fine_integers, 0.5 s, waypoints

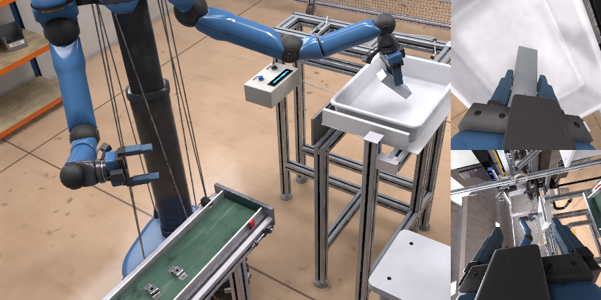R 578 31 333, 0 100 0, 0 0 -100, 94. L 199 898 240, -1 26 -97, 100 3 0, 48. Camera 1808 184 1276, -79 4 -61, 13 99 -11
57788,3052,33292,-15712,-14,-32,9400,19939,89836,23957,-20508,-21114,-2715,4783

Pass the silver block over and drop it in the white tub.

57723,2958,33310,-15711,58,-26,9400,19875,90275,23059,-20495,-21098,-2740,3802
